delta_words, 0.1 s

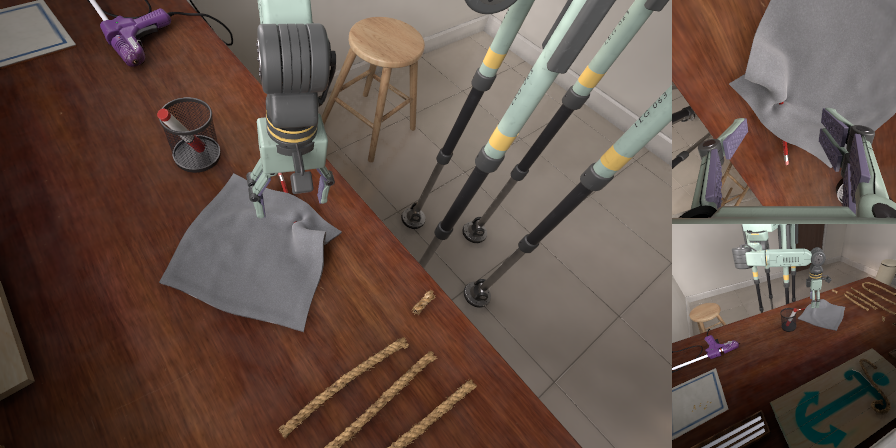R -20 507 368, 0 100 -1, -98 0 -22, 87. Camera 1312, 8 84 54, 100 -10 0

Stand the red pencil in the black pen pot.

R away 1 ccw 9
